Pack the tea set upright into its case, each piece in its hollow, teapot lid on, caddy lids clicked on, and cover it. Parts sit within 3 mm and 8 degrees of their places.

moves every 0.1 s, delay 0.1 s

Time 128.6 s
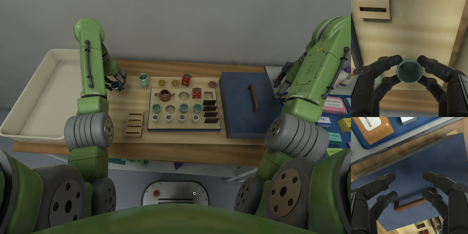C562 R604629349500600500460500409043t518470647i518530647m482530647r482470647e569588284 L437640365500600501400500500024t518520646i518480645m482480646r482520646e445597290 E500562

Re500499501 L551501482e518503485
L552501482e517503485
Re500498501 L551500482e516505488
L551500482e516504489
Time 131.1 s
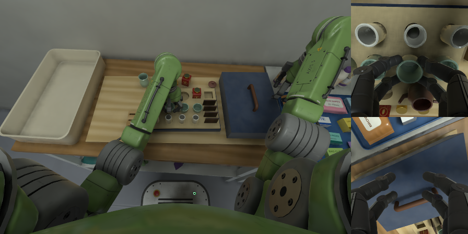C562 R604629349500600500460500409043t518470647i518530647m482530647r482470647e568587284 L493654346500600501400500501024t518520646i518480645m482480646r482520646e462608277 E500562

hold
hold
hold
Lt500496499i500505499m500505499r500495499
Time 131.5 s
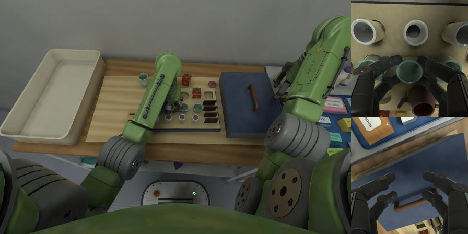C562 R604629349500600500460500409043t518470647i518530647m482530647r482470647e568587284 L493655347500600499400500501024t518520646i518480645m482480646r482520646e463608278 E500562

L499499499t500499500i500502500m500502500r500498500
Lt500501500i500499500m500499500r500501500
L500498499t500502500i500499500m500499500r500501500
L500497499t500502500i500498500m500498500r500502500
L499494499t500502500i500498500m500498500r500502500
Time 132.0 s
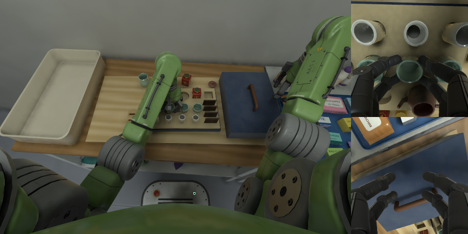C562 R604629349500600500460500409043t518470647i518530647m482530647r482470647e568587284 L493654347500600499400500501028t518522646i518478646m482478646r482522646e463608278 E500562

L499483499t500506500i500494500m500494500r500506500
L498471500t500506500i500494500m500494500r500506500
L492467509
L483472519500502500500m500497500
